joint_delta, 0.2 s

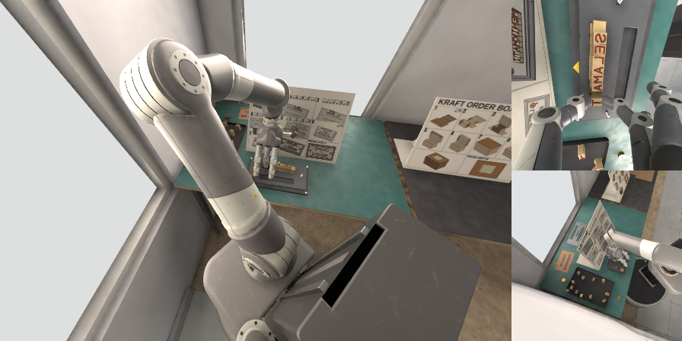R joints -16 33 -75 121 12 78 134, 334 -271 59, -11 15 -98, -58 79 19, 15, tips 0 -21 176, 30 95 177, 0 17 178, -30 95 176. Torso joints 619. Base. Head -42 54. Camera -6 107 678, 43 -40 -81, -68 -74 0

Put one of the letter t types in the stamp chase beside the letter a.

R505496504506511493493486t500509497i500500500m500487495r500500500 B500500500
